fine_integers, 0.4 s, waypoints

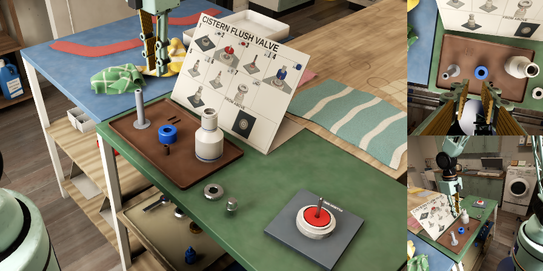R 595 79 251, 1 1 -100, -10 -99 -1, 28. Camera -86 -675 793, 60 52 -61, 66 -76 0
59542,7900,25074,-31266,1572,-125,2786

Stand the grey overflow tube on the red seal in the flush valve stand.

59764,16922,17551,-31256,1572,-102,4757
